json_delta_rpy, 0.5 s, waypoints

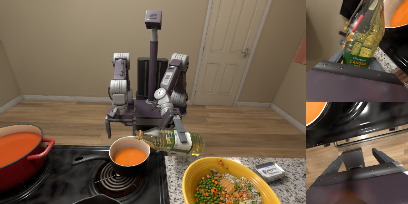R 421 -156 14, 0 0 -100, 0 -100 0, 110. L 588 89 115, 93 19 -33, -27 -27 -92, 77. Camera 1041 -38 545, -88 4 -47, 2 100 5

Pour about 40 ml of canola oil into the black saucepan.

{"right": {"position": {"x": -0.6, "y": 0.1, "z": 0.2}}, "left": {"position": {"x": -0.9, "y": 1.0, "z": 4.1}, "rotation": {"roll": 1.4, "pitch": -0.2, "yaw": 0.0}, "grip": 0.64}}
